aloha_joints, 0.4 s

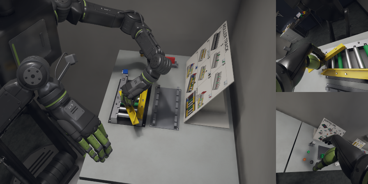R joints 82 49 -48 112 -115 104 -131, 487 -229 373, 0 0 -100, 100 0 0, 96, tips 15 -12 123, 21 106 124, 4 106 125, -13 107 122, -28 104 102. L joints 59 44 -69 91 108 -92 -94, 387 170 97, -3 -4 -100, 74 67 -5, 0, tips 15 -38 124, 24 -53 126, 7 -52 126, -10 -42 58, -22 -41 53. Torso joints 460. Base. Camera 807 -580 991, -33 64 -70, 88 47 1
[1.030, 0.761, -1.198, 1.587, 1.880, -1.601, -1.642, 0.00, 0.015, -0.038, 0.124, 0.024, -0.053, 0.126, 0.007, -0.052, 0.126, -0.010, -0.042, 0.058, -0.022, -0.041, 0.053, 1.424, 0.861, -0.837, 1.963, -1.999, 1.813, -2.278, 1.00, 0.015, -0.012, 0.123, 0.021, 0.106, 0.124, 0.004, 0.106, 0.125, -0.013, 0.107, 0.122, -0.028, 0.104, 0.102, 0.460, 0.000, 0.000, 0.000]

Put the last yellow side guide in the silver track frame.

[0.985, 0.885, -1.243, 1.781, 1.867, -1.763, -1.899, 0.00, 0.016, -0.046, 0.123, 0.023, -0.049, 0.124, 0.006, -0.048, 0.124, -0.010, -0.041, 0.058, -0.021, -0.041, 0.053, 1.425, 0.859, -0.838, 1.961, -2.000, 1.813, -2.280, 1.00, 0.015, -0.012, 0.123, 0.021, 0.106, 0.124, 0.004, 0.106, 0.125, -0.013, 0.107, 0.122, -0.028, 0.104, 0.102, 0.460, 0.000, 0.000, 0.000]
